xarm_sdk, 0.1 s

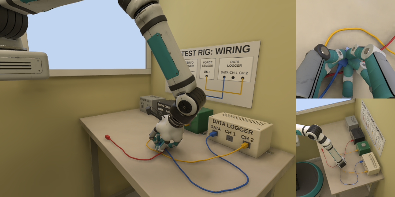R 498 -239 21, 10 61 -79, 90 -39 -19, 12, tips 0 -12 144, 12 -4 144, 7 9 145, -7 17 146, -16 -10 146. Camera 100 -670 315, 61 77 -20, 79 -62 1
arm.set_servo_cartesian([498.0, -239.4, 21.3, -166.2, -36.0, 58.3])
arm.set_gripper_position(65)
arm.move_thumb(0.0, -11.6, 144.5)
arm.move_index(11.9, -3.8, 143.7)
arm.move_middle(7.2, 9.3, 144.7)
arm.move_ring(-6.5, 17.5, 145.6)
arm.move_little(-15.9, -10.2, 146.1)

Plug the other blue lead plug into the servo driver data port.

arm.set_servo_cartesian([498.6, -236.8, 31.4, -166.2, -36.1, 58.2])
arm.set_gripper_position(0)
arm.move_thumb(0.0, -0.9, 137.5)
arm.move_index(-3.1, 1.1, 133.8)
arm.move_middle(-3.0, -4.1, 133.2)
arm.move_ring(2.4, -3.6, 133.1)
arm.move_little(4.4, 2.2, 132.6)
